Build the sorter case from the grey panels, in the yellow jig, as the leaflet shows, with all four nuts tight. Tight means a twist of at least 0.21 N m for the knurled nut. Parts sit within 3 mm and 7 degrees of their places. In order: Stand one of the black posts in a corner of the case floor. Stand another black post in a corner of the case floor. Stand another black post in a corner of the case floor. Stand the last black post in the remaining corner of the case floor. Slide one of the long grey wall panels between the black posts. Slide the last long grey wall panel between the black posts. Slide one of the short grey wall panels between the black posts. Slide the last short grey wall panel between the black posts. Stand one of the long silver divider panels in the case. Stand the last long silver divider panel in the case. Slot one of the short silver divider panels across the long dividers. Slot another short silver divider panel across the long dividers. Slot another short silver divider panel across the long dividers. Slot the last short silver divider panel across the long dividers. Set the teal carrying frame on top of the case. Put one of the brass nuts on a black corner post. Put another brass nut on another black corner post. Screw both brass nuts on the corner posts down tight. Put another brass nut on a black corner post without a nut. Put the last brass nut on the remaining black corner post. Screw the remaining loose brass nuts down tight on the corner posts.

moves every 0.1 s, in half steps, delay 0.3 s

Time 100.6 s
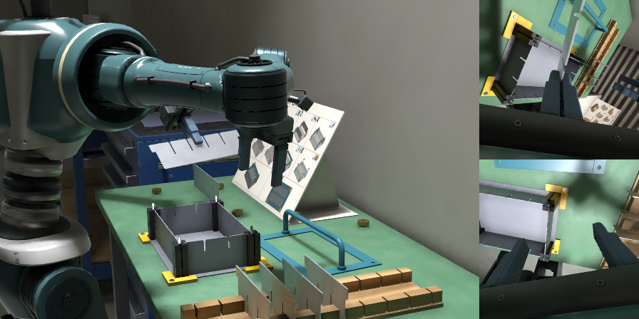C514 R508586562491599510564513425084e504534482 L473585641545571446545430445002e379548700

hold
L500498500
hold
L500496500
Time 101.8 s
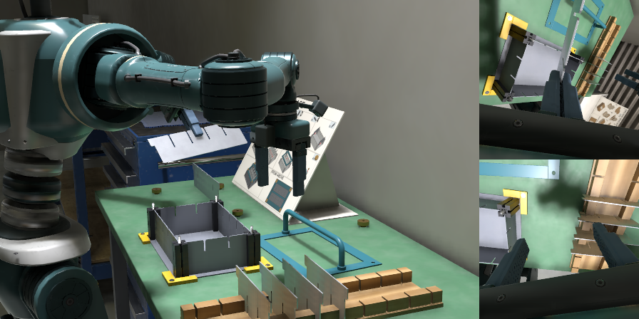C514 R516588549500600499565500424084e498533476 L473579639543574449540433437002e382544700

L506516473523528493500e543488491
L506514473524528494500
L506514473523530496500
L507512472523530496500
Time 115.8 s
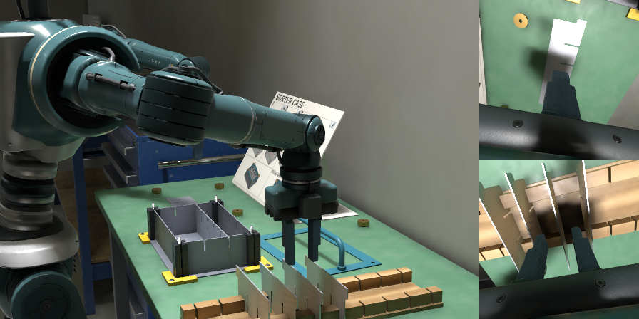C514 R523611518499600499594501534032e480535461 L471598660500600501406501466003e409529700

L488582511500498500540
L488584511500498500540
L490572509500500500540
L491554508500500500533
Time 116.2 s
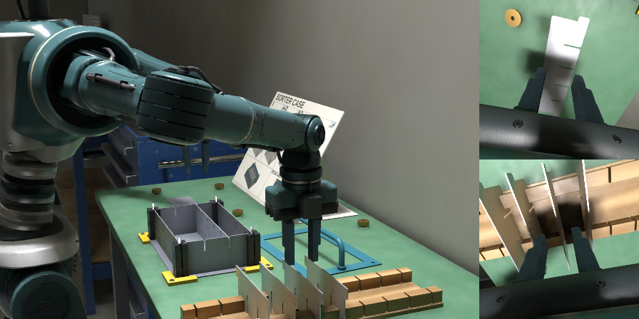C514 R523611518499600499594501534032e480535461 L469609662500600501406500466039e408534700

L496532504
L499514501
hold
hold
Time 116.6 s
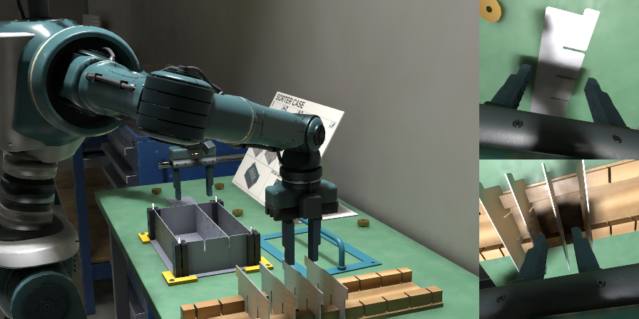C514 R523611518499600499594501534032e480535461 L467624664500600500406500465075e408541700

L500502500
L500514500
L500528500e506506497
L500530500
L500524500501500499492
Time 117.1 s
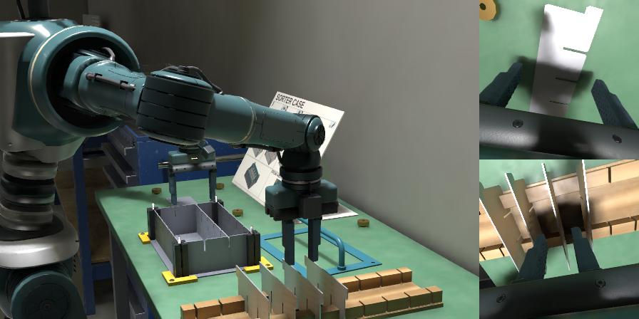C514 R523611518499600499594501534032e480535461 L467626664500600501406500465090e408542700

L499524501
L499522501
L500512500
hold
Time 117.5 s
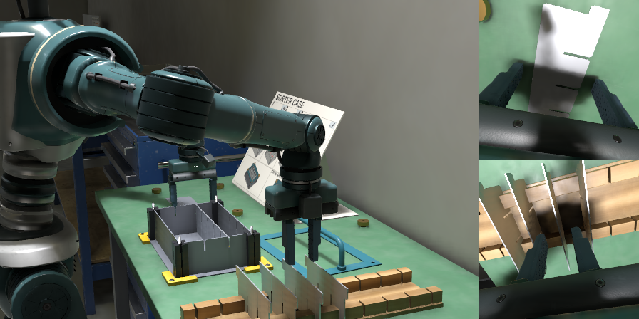C514 R523611518499600499594501534032e480535461 L467632664500600501406500465086e409544699

L501504499500500500460
L501504499500500500460
L500504500499500499460
L500504500499500499490
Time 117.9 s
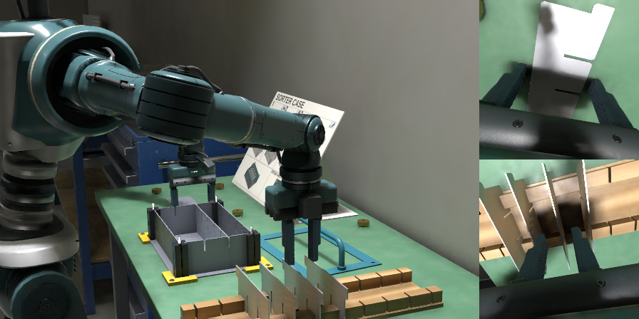C514 R523611518499600499594501534032e480535461 L466635664500600501406500465082e410546698

L500504500500500500490
L500504500500500500490
hold
hold
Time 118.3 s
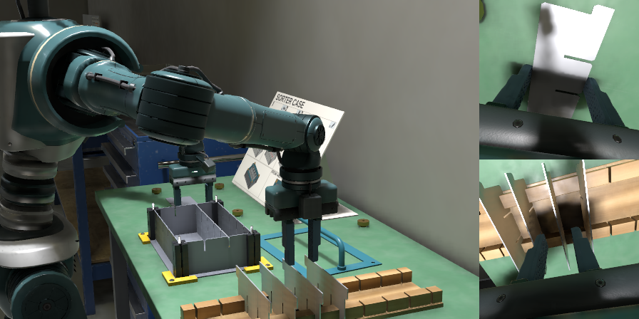C514 R523611518499600499594501534032e480535461 L467635664500600500406500465068e410546698

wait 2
R496492517504508502500 L500488500
R491482538508518506500 L501472499500498500500
R484474554512526508500 L506452492495488497500
R481472563514530509500 L511440482490476495500
R481468566514532512500 L515444478488470495500
R482468567515532514500 L517456477488468495500
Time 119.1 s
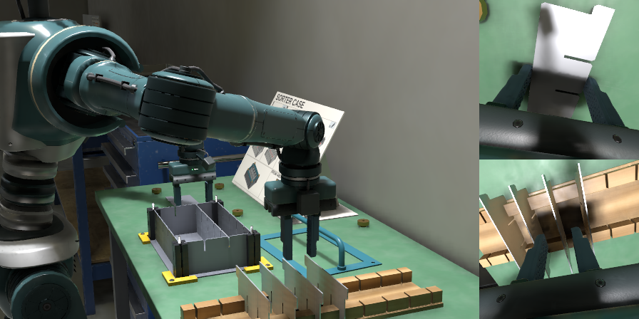C514 R522610521498600502595501530032e481535461 L467633664500600500406500465068e409545699

R481470568515532514500 L518464475485466495500
R479470567513532515500 L517466474483466496500
R479468567513532518500 L517466474483468496500e499488501
R481468566513532518500 L520464474485468498500e499492501
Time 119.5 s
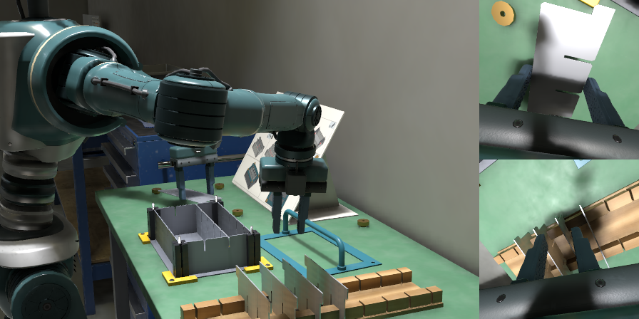C514 R518603534492599512599507508032e485536464 L469622660504600493414500449068e406542700

R479468567512532519500 L520462474483468499500e499492501
R478468568512532519500 L518464473482468500500
R478470568510530520500 L521462473482468500500
R479470567510530520500 L523462471480468502500
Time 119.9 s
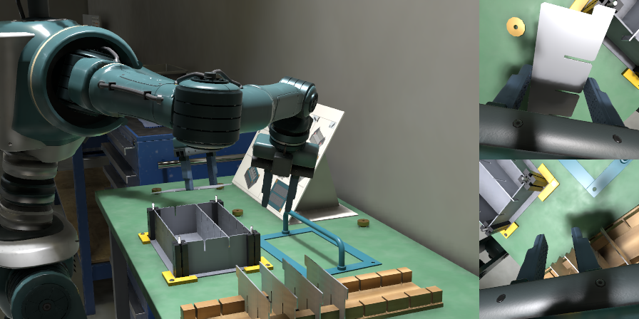C514 R514595551484595526596521482032e490538468 L474614654511598481432494427068e405540701

R479468567509530522500 L524464470480468502500
R478468565507528523500e525500528 L523468471481470503500
R479468567509528525500 L523470469480470505500
R478468565509528525500 L524472467480470505500
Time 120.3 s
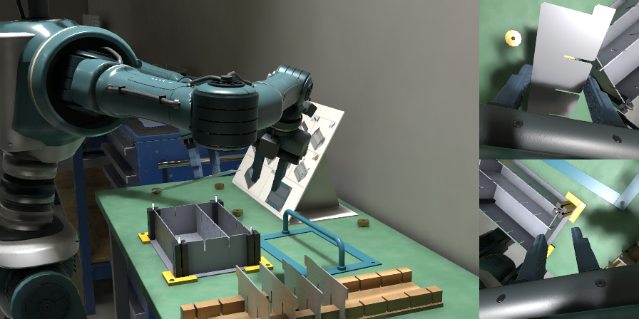C514 R509589564478591536587535465032e495540474 L478607649516595472450483415068e405539701

R477468567509528525500 L524474467480470507500
R475468568507526526500 L524474467480470507500
R475468568506524527500 L523476466480472507500
R477470567507524526500 L526478466478472509500
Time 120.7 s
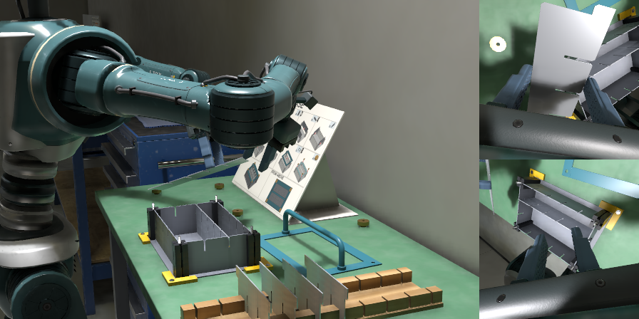C514 R504582580472583548567553448032e501541481 L483599641522589461474467409068e407539700

R480476556506520522500 L526478466477472510500
R485484540503514516500 L525478464477472510500
R490492522502508509500 L525478464477472510500
L525480464477474510500
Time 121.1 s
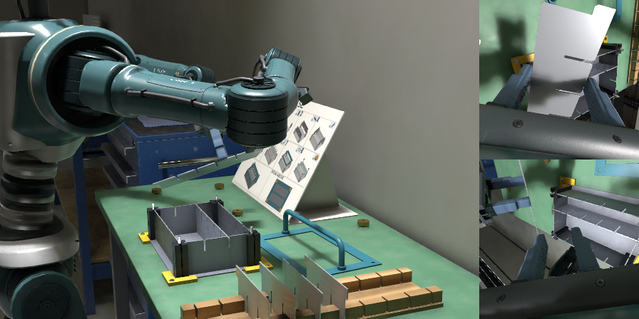C514 R499575594467576556548565441032e506542490 L488595635526585454494454411068e411540699

L522480464477474510500
L520482466478476512500
L518484473481482509500
L514488482485488508500e513498494
